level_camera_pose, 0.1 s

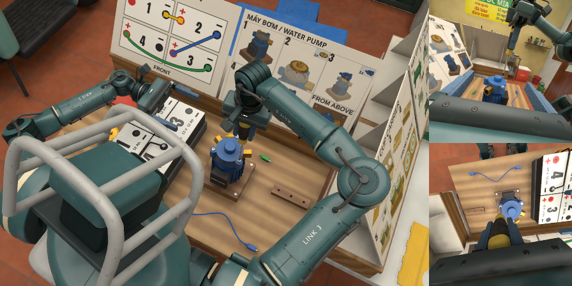R 101 849 553, 0 100 0, -92 0 39, 29. L -54 919 667, 88 0 -47, -47 0 -88, 110. Base. Camera 1163, 3 85 52, 100 -3 0
R525712388500600500408500539029 L487730417588500453453500412110 B500500500

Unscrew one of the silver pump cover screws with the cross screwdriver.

R525713388500600500408500539000
